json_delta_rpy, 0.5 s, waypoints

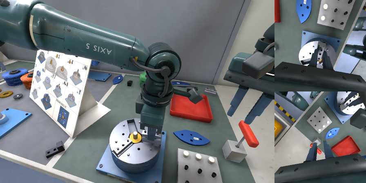R 318 -229 209, 0 0 -100, 71 70 0, 22. L 344 -42 110, 0 1 -100, -96 27 0, 16. Base. Head 0 34. Camera 118 0 406, 82 0 -57, 0 -100 0

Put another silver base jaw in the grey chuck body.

{"right": {"position": {"x": -0.2, "y": -0.2, "z": 0.1}}, "left": {"position": {"x": -0.5, "y": -1.5, "z": 0.7}, "rotation": {"roll": 5.4, "pitch": -1.5, "yaw": -0.1}, "grip": 0.00}, "base": {"forward": 0.0, "left": 0.1, "turn_left": 0.0}}
